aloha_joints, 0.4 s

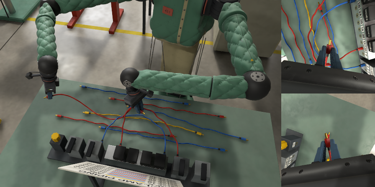R joints 77 58 -78 100 -112 91 -94, 831 -422 1050, 19 -18 -97, -70 -71 0, 13. L joints 90 28 -96 108 -99 98 -26, 714 32 1039, 7 25 -96, 96 -27 0, 13. Torso joints 755. Base. Camera 1284 293 1991, -55 -25 -79, -41 91 0
[1.565, 0.491, -1.674, 1.885, -1.731, 1.710, -0.450, 0.12, 1.347, 1.014, -1.357, 1.750, -1.955, 1.589, -1.648, 0.12, 0.755, 0.000, 0.000, 0.000]

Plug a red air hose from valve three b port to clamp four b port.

[1.601, 0.503, -1.674, 1.827, -1.768, 1.651, -0.839, 0.00, 1.376, 0.935, -1.354, 1.795, -1.931, 1.581, -1.826, 0.00, 0.755, 0.000, 0.000, 0.000]
